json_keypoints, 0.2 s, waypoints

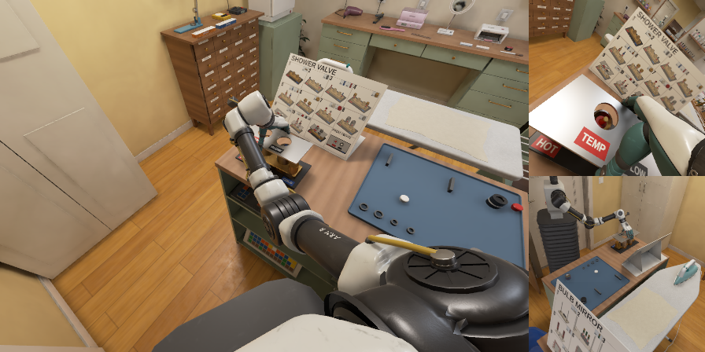R 608 -315 112, 0 0 -100, 51 -86 0, 96, tips 16 -18 119, 21 114 120, 4 109 123, -12 111 120, -28 102 104. Base. Head -25 50. Camera 67 -36 642, 57 -27 -77, -42 -91 0
{"arm": {"points": [608.1, -314.5, 232.4, 578.6, -265.1, 112.2, 637.6, -364.9, 112.6], "thumb": [16.2, -18.4, 119.4], "index": [21.2, 113.9, 119.8], "middle": [4.1, 109.3, 123.0], "ring": [-12.0, 110.8, 119.7], "little": [-28.3, 102.0, 103.6]}, "base": [0.0, 0.0, 0.000], "head": [-0.437, 0.873]}

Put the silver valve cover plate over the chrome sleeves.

{"arm": {"points": [594.1, -306.5, 217.2, 572.1, -267.9, 91.5, 632.8, -365.9, 104.3], "thumb": [11.2, -7.4, 121.4], "index": [22.2, 94.9, 124.8], "middle": [3.8, 104.4, 123.7], "ring": [-11.1, 101.1, 122.5], "little": [-28.9, 103.3, 103.2]}, "base": [0.2, 0.5, 0.001], "head": [-0.421, 0.870]}
